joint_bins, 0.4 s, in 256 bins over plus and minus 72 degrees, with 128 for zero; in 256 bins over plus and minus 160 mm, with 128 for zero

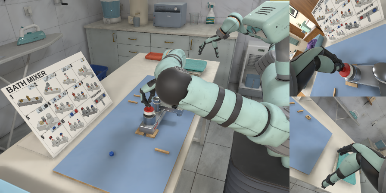R joints 138 132 -97 131 -121 96 -170, 404 -428 188, 0 0 -100, 98 -20 0, 81, tips 13 -10 103, 20 89 104, 6 90 105. L joints 125 48 -89 104 122 -122 161, 551 87 133, 0 0 -100, -77 -64 0, 0, tips 14 -43 102, 20 -41 105, 5 -38 103. Torso joints 130. Base. Camera 264 759 587, 36 -79 -50, -92 -40 -3

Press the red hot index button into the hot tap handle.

128 128 128 128 128 128 128 255 128 128 128 128 128 128 128 128 128 129 128 128 127 130 127 128 12 127 149 134 131 111 132 129 112 132 128 128 128 128
